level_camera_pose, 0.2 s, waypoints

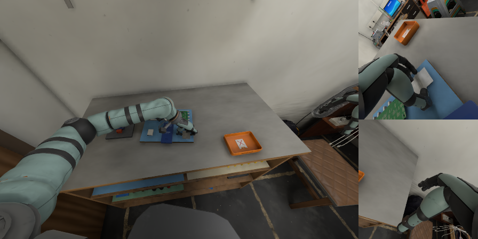R 482 292 247, 0 100 0, 15 0 99, 81, tips 13 -10 103, 18 89 104, 3 90 105. L 25 498 332, 0 100 0, -100 0 4, 24, tips 14 -14 90, 14 -63 91, 5 -37 61. Base. Head 8 41. Camera 509, -2 75 66, 100 2 0
R620573312500600500515500599081t500500500i500500500m500500500 L506624333500600500400500504024t500500500i500500500m500500500 B500500500 E500500

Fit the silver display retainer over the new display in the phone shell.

L506624333500600500400500504008t500496499i501504499m500500498
